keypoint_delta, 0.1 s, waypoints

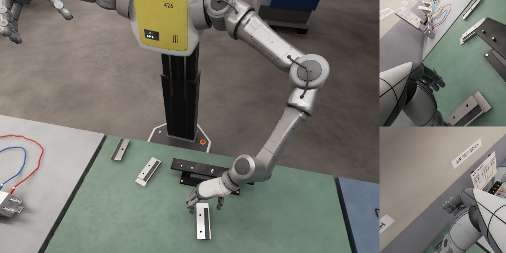R -324 217 453, 44 53 -73, -89 17 -42, 104, tips 9 -10 133, 25 112 135, 7 113 135, -11 113 131. L 69 763 243, -4 95 -31, 100 4 0, 78, tips 11 -4 134, 25 -98 135, 6 -99 135, -11 -99 131. Camera 1727, 1 79 62, 100 -2 0

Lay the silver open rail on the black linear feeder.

R500499502501500499501500499 L497539480492502513511504513t500494500i500505500m500503500r500507500
